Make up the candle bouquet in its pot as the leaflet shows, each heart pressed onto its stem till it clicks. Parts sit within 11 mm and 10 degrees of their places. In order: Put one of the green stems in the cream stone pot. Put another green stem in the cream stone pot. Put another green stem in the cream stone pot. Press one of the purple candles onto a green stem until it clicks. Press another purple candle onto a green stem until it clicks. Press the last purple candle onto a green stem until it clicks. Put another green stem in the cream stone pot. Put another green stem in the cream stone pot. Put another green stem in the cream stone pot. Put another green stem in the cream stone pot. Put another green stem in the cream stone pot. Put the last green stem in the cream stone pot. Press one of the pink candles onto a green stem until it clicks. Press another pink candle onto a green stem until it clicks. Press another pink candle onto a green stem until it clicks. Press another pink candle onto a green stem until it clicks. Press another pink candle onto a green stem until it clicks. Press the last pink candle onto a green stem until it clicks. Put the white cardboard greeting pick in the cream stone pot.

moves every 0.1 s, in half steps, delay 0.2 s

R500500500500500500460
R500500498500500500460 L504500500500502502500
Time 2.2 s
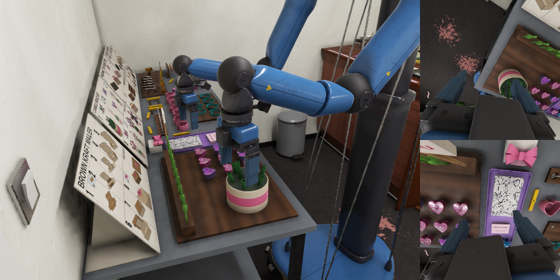C528 R472633533500600499451501587094e551586541 L512605402500600500451500587094e583570430

R500498496500500502460 L508498498502502504500
R498498494498502504500 L514498496502506508500
R498500492498504506460 L520498493504508512500
R498500490498504508464 L528500489505512516500
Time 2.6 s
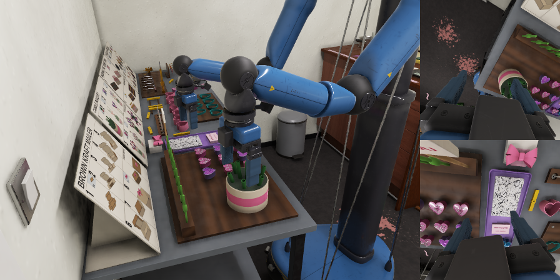C528 R472633532499600499451500587068e552586541 L513605402496600501453498588094e586572430

R498498486498504510500 L531500485505514520500
R497498482498504512500 L535500485507516522500
R495500478496506514500 L539500485507518524500
R493500476495506516500 L541498485505518524500
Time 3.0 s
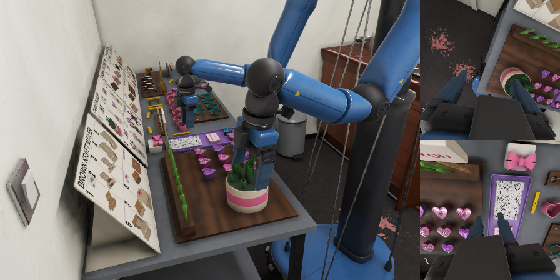C528 R471633529491600498454498589032e555587540 L520605399482598506464488592094e596579429

R493498476495508518500 L539498485503516524500
R493498474495508518500 L539498485503516526500
R493500474495506518500 L539498485503518526500
R491498474495508518500 L539498485503516526500
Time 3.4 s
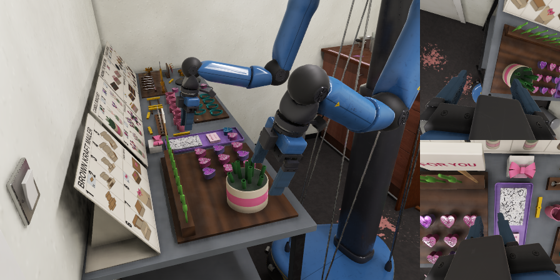C528 R470633523478597495460496592032e560589540 L529604395465593512480479596094e608585429

R493498474495508518500 L539498483501516526500
R493498474495506518500 L539496483499516526500
R493498474495506516500 L539496485499514528500
R491498472493508518500 L541496485499514528500
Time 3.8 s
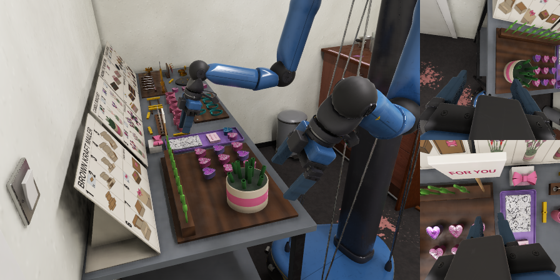C528 R468633517465593493466494594032e566590540 L537604392449584519497476597094e619588431

R493500474493508518500 L541496485499514526500
R493498474493506518500 L541496485497512526500
R493496474493506518500 L541496485497512528500
R493496474493506516500 L541496485497512528500
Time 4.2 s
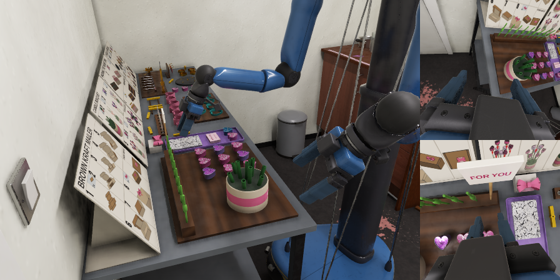C528 R466632512452587491472495596032e570591540 L547603388434572524512479597094e628591435

R493496472493506516500 L539496483497512528500
R493498474493506516500 L539494483495512528500
R493500476493506516500 L541494483495510528500
R495498478492504514500 L541494485495508528500
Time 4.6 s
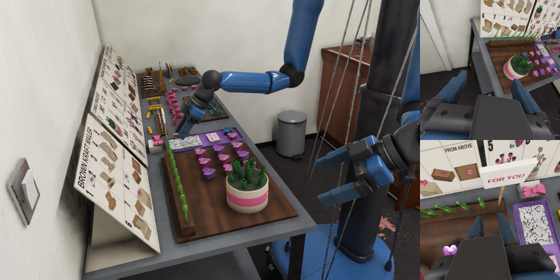C528 R465632506441580489477497597032e574592540 L556601384423556529525486596094e633592437

R497496482494504512500 L539494485495508528500
R498498486494502510500 L536494487495506524500
R498500488496502508500 L530496489495504518500
R498500492498502506500 L520498491496504514500
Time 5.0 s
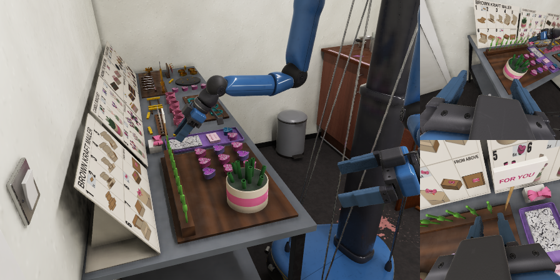C528 R464631502433573487480500598032e576592541 L565600381414540531533496594094e636592438

R498498494498502504500 L514500494498504510500
L508500496
hold
R500500500
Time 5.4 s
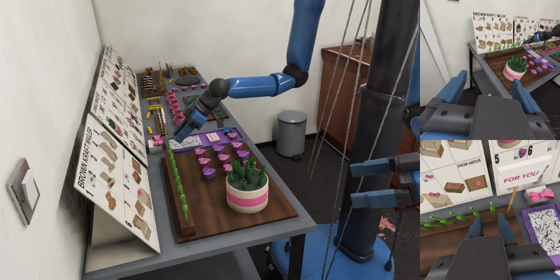C528 R463631500431571487482500598032e577592540 L568600379412534533535500594094e637592437

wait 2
R496502500
R490508502
R482516505
R472524505
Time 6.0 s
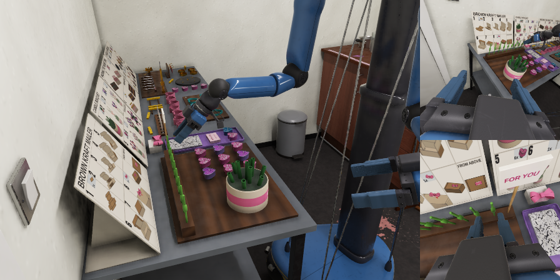C528 R463632500431571487482500598032e576592540 L568600379412534533535500594094e636592437

R470528503
R470528499
R476524499
R484516499
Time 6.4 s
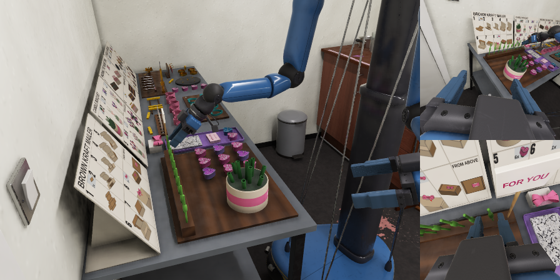C528 R457637501431571487482500598032e570591538 L568600379412534533535500594094e636592437

R492510498
hold
hold
R502500500500500500495
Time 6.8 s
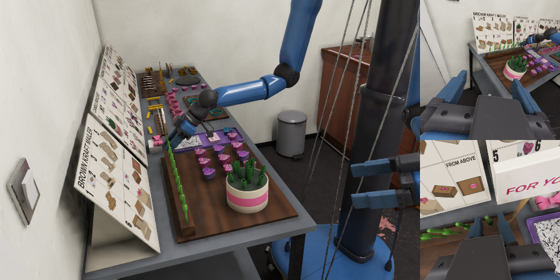C528 R453641500431571487482500598032e568591537 L568600379412534533535500594094e636592437

hold
hold
hold
hold
R500498502500500500495
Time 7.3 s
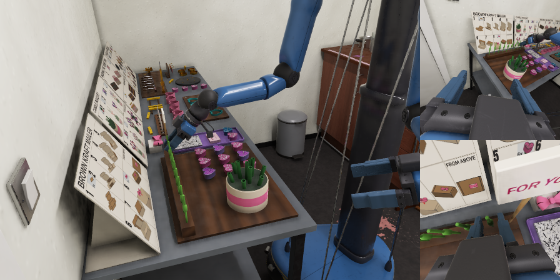C528 R453641500431571487482500598027e568591537 L568600379412534533535500594094e636592437

hold
R500500500500500500495
hold
R500498500500500500495
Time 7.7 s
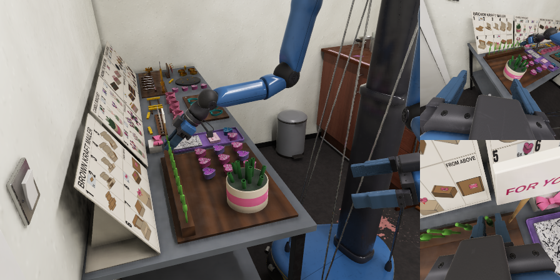C528 R453641501431571487482500598017e568591537 L568600379412534533535500594094e636592437

R500498500
R500500500500500500496
hold
hold
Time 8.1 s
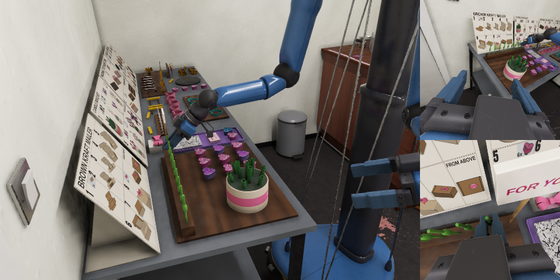C528 R453641500431571487482500598011e568591537 L568600379412534533535500594094e636592437

hold
R500500500500500500497
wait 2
R500492500
R500482500
R500472500
R500462500
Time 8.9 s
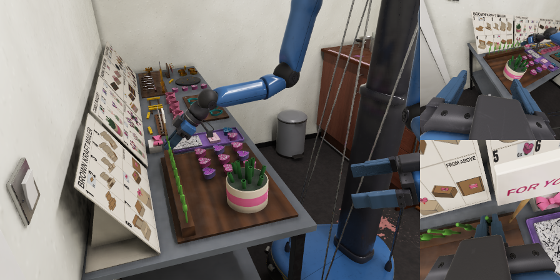C528 R453639500431571487482500598011e568591537 L568600379412534533535500594094e636592437

R500456500
R502456498
R508454492500496500500
R519452483502494500500
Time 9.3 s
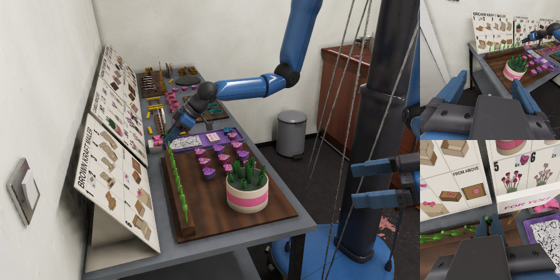C528 R453631500431571487482500598011e568591538 L568600379412534533535500594094e636592437

R535460469502490498500
R548470454504486498500
R554474448504484498500
R556474448504484498500
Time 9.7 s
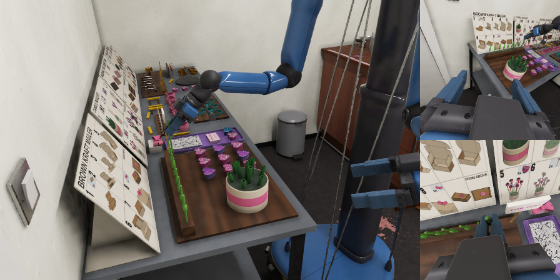C528 R459622495432572484476499597011e572591538 L568600379412534533535500594094e636592437

R556474448504482498500
R554474446504482498500
R554474446504484500500
R556474448504484500500
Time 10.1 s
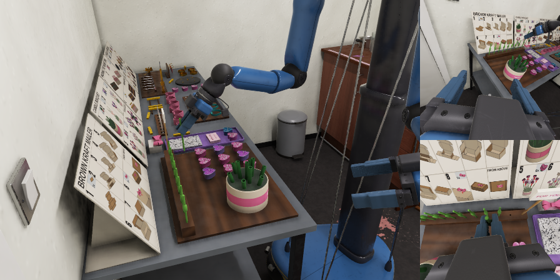C528 R472616483436573477463496593011e575592538 L568600379412534533535500594094e636592437

R556474448502482498500
R554474448502482498500
R554474448502482500500
R554474448502482500500
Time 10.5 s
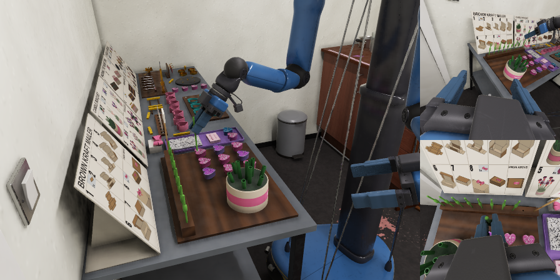C528 R484610471439574471452494587011e578592537 L568600379412534533535500594094e636592437

R556474450502482500500
R556472450502484500500
R556474448502484502500
R556478446502484502500
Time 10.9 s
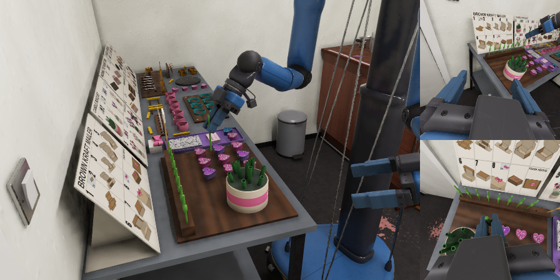C528 R497604460443575465440492580011e578592535 L568600379412534533535500594094e636592437

R556482446502486500500
R556486446500488500500
R556496446500492500500
R552506452500496500500
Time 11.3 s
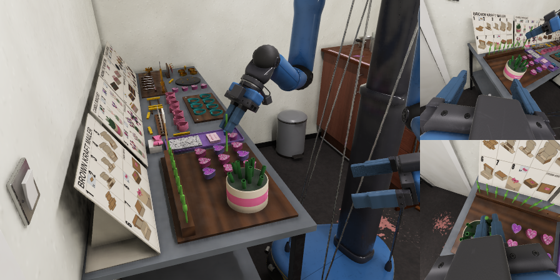C528 R509599448447575460432490573011e578591531 L568600379412534533535500594094e636592437

R545508458
R535508467
R523508477
R514504486
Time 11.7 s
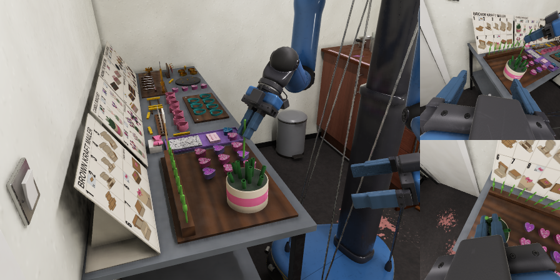C528 R520600438447574459430490571011e579591528 L568600379412534533535500594094e636592437

R508502494
hold
hold
hold
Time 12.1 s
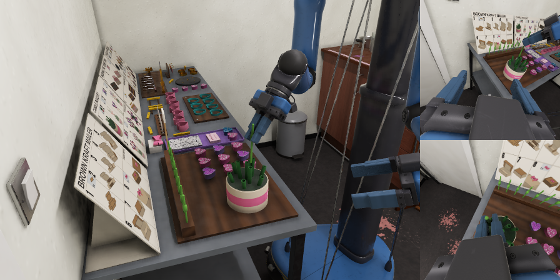C528 R523602435448574459430490571011e580591527 L568600379412534533535500594094e636592437

R498502502
R498508502
R498512502
R498512502
R498510502
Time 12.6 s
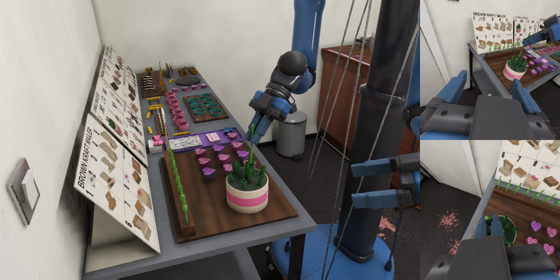C528 R522603435448574459430490571011e580591528 L568600379412534533535500594094e636592437

R498508502
hold
R500502500
hold
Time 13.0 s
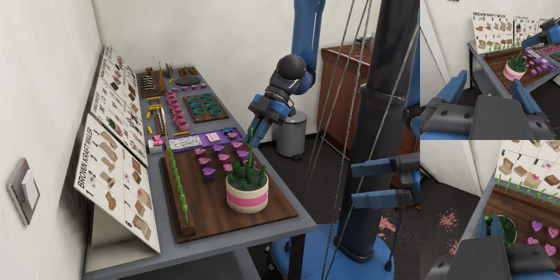C528 R522605435448574459430490571011e580591529 L568600379412534533535500594094e636592437

hold
R502502502
R502506502
R500510502
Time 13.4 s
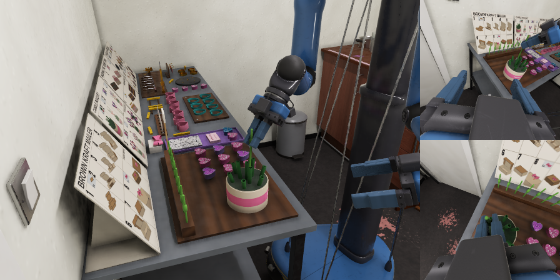C528 R522605436448574459430490571011e580591529 L568600379412534533535500594094e636592437

R500512502
R500514502
R500514502
R500514502
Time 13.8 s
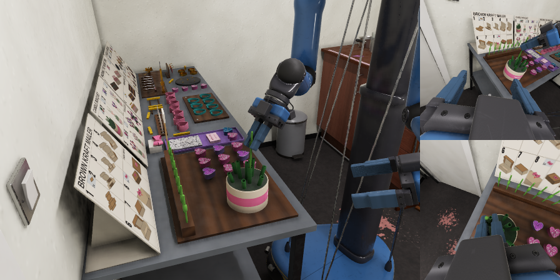C528 R522608436448574459430490571011e581591530 L568600379412534533535500594094e636592437

R500514502
R500514502
R498514502
R498514504
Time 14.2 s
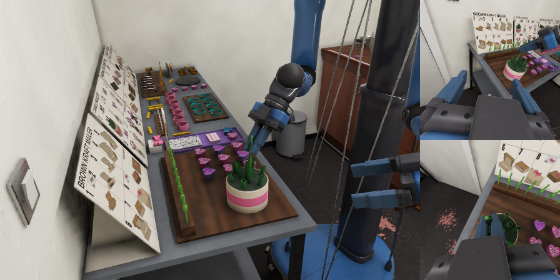C528 R522611436448574459430490571011e581592531 L568600379412534533535500594094e636592437

R500512502
R500506502
hold
hold
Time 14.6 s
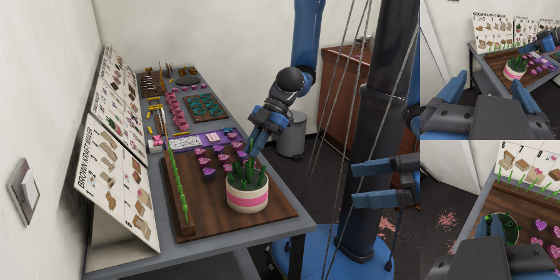C528 R522613437447574458430490571011e581592532 L568600379412534533535500594094e636592437

R500504500502500500521
hold
hold
hold
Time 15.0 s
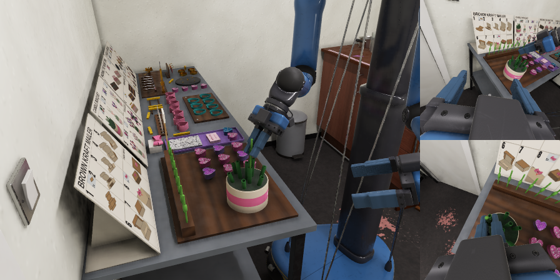C528 R522614437447574459430490571019e581592532 L568600379412534533535500594094e636592437

hold
hold
R502496502
R504492506
R510484510
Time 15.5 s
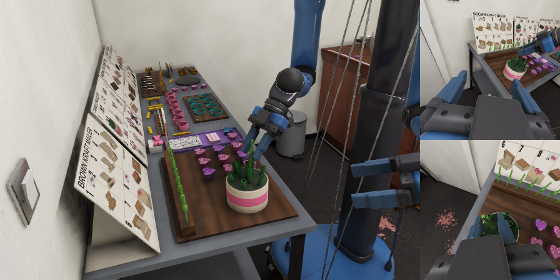C528 R522614437447574459430490571032e581592532 L568600379412534533535500594094e636592437

R518472511
R523468515
R523468517
R519472515
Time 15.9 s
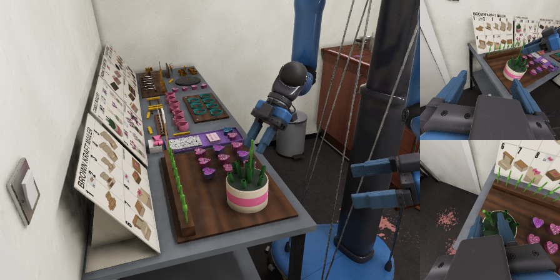C528 R525608439447574459430490571032e582592534 L568600379412534533535500594094e636592437

R512480510
R506488506
hold
hold
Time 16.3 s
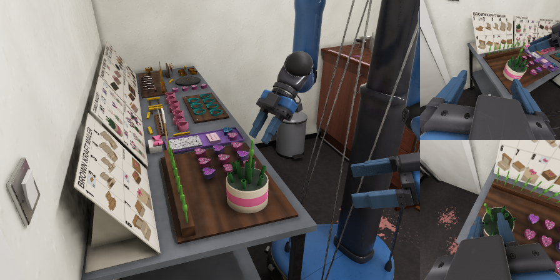C528 R529604442447574459430490571032e583592535 L568600379412534533535500594094e636592437

hold
R494500506
R488500512
R481500523
R473502531
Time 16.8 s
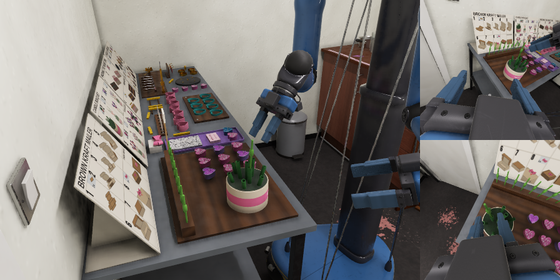C528 R528604443447574459430490571032e583592536 L568600379412534533535500594094e636592437

R461502543
R454502552
R452504558
R450502558
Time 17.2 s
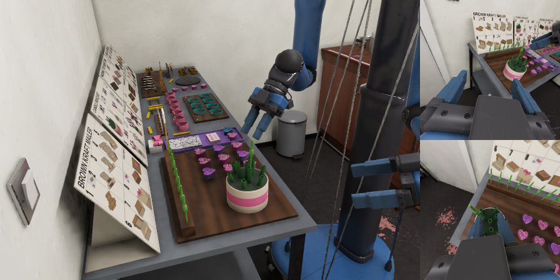C528 R521604451448574459430490571032e584593541 L568600379412534533535500594094e636592437

R450506556500502500500
R448508554500504498500
R446512554500508498500
R444516552500510498500
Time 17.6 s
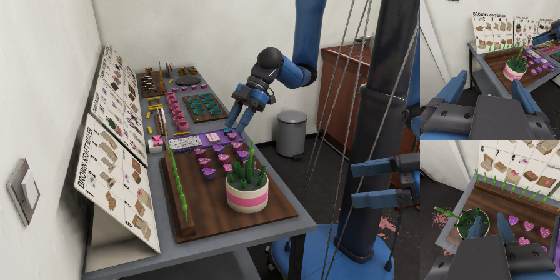C528 R509605463448575459430490571032e586593545 L568600379412534533535500594094e636592437

R442520548500512496500
R441522544498514496500
R439526544498518496500
R439530542498520496500
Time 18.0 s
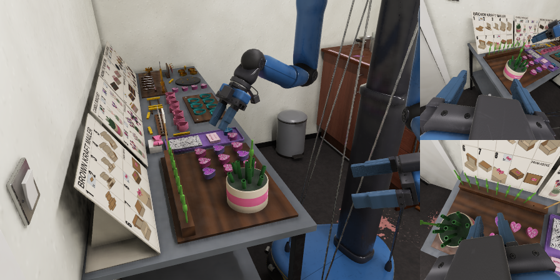C528 R497609474447576462436493576032e585593544 L568600379412534533535500594094e636592437

R439532538498522496500
R439534538498526494500
R439534536498526494500
R439536534498526496500
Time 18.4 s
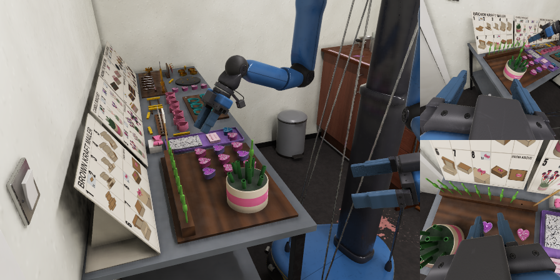C528 R483616484444577469449497586032e580593541 L568600379412534533535500594094e636592437

R441538530498524498500
R447536524498520498500
R458534513500514498500
R470532503500506500500
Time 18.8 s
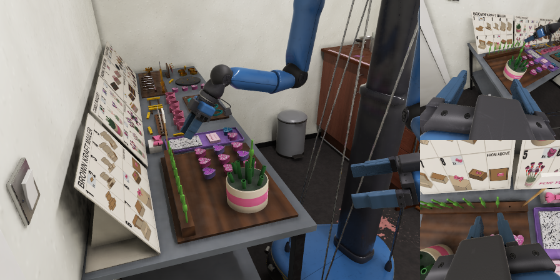C528 R470625491442579479465500594032e573592538 L568600379412534533535500594094e636592437

R480524497
R488514496
R496506498
hold
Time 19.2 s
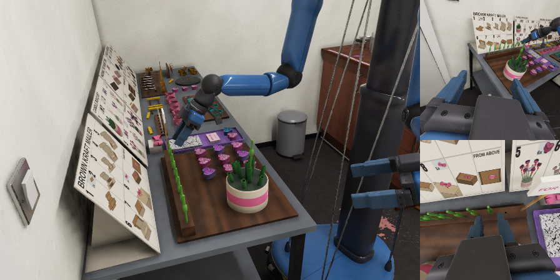C528 R463631491441579481470500595032e569591537 L568600379412534533535500594094e636592437

hold
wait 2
R496504498
R492512498
R486520496
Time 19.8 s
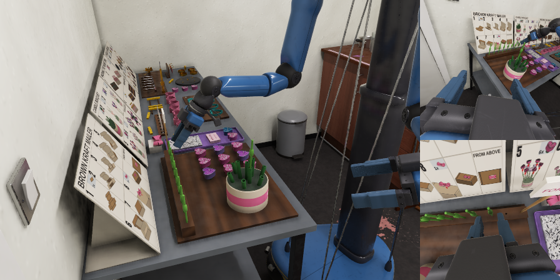C528 R463632491441579481469500595032e569591536 L568600379412534533535500594094e636592437

R480526495
R480528495
R482524495
R486518496
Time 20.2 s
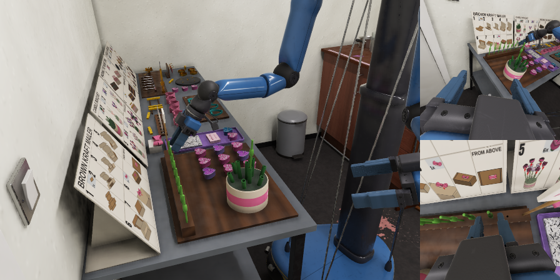C528 R459637490441579481469500595032e565590535 L568600379412534533535500594094e636592437

R490512498
R496506500
hold
hold
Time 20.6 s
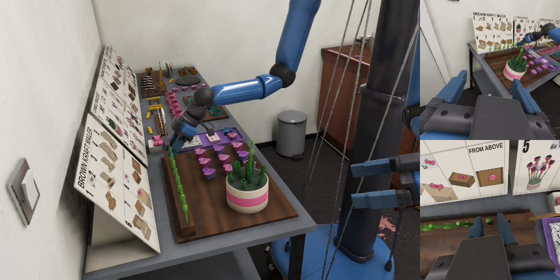C528 R456641489441579481469500595032e563589534 L568600379412534533535500594094e636592437

R500500500500500500495
hold
hold
R500498500500500500495
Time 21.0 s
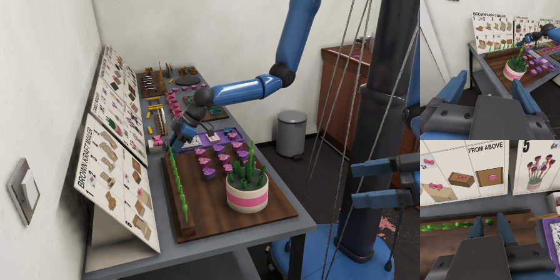C528 R456641489441579481469500595026e563589534 L568600379412534533535500594094e636592437

hold
R500500500500500500495
hold
R500500500500500500495
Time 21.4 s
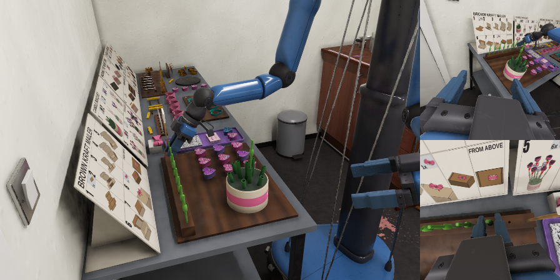C528 R456641489441579481469500595016e563589534 L568600379412534533535500594094e636592437

hold
R500498500500500500497
hold
R500500502500500500497
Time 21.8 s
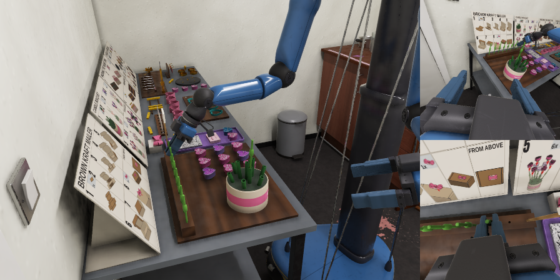C528 R456641489441579481469500595011e563589534 L568600379412534533535500594094e636592437

hold
hold
R502492500500500500497
R502484500
R500474500
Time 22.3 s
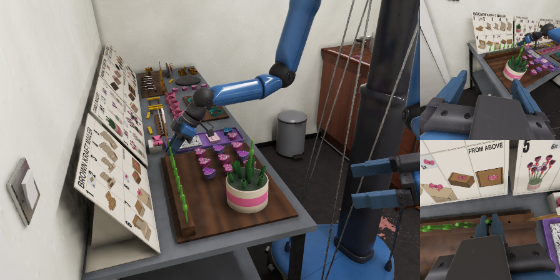C528 R456640489441579481469500595011e563589534 L568600379412534533535500594094e636592437

R500464500
R500458500
R502456500
R510454494500496498500
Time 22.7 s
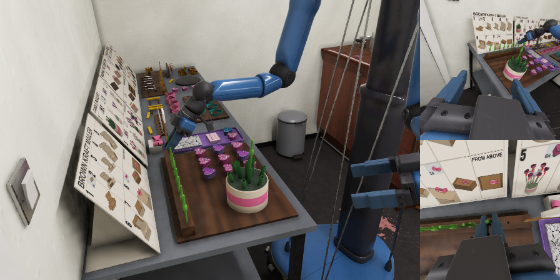C528 R456633490441579481469500595011e563589534 L568600379412534533535500594094e636592437

R522454485500492496500
R539458473500486496500
R553462462500480494500
R559464458500476494500
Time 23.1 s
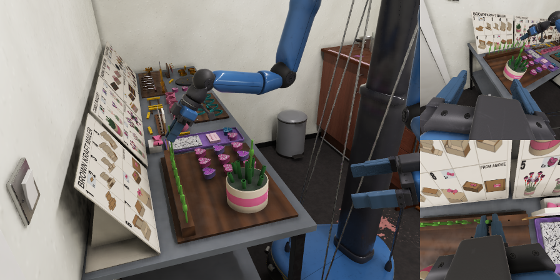C528 R461623486444580477464501593011e565590534 L568600379412534533535500594094e636592437

R561466458500476494500
R559466458498476494500
R557464458498476494500
R559466460498476494500
